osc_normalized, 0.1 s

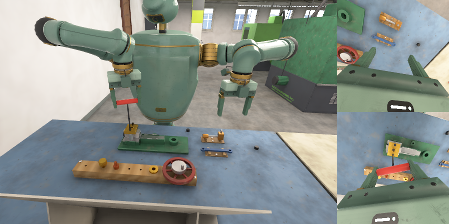R 393 -102 210, -3 -1 -100, -42 91 1, 79. L 385 299 188, 0 0 -100, -17 99 0, 90. Base. Camera 953 88 473, -88 -5 -46, -7 100 2

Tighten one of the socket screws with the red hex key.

[-0.003, 0.000, -0.002, 0.001, 0.000, -0.173, -0.27, 0.000, 0.000, 0.000, 0.000, 0.000, 0.000, -0.63, 0.000, 0.000, 0.000]
